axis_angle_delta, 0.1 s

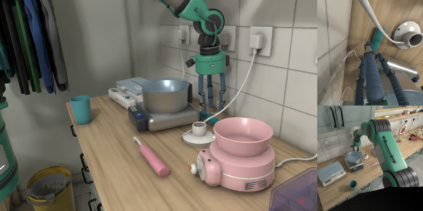R 768 434 57, 4 5 -100, 26 -96 -4, 54. Camera 880 -399 388, -33 87 -35, 94 33 -7

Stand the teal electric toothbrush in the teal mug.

position: 0.0 0.0 -0.3
